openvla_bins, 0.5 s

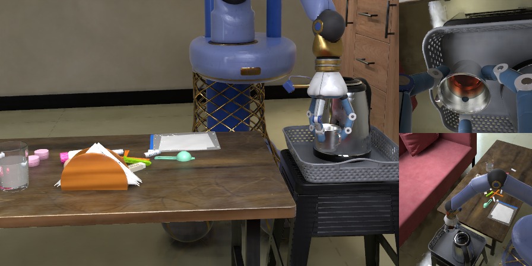R 300 3 1330, 2 99 16, 55 -14 82, 48, tips 0 -31 146, 27 16 146, -29 17 146. Camera 464, -2 -96 -28

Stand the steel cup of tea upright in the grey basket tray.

130 149 135 128 126 128 60 128 128 128 128 128 128 128 128 128
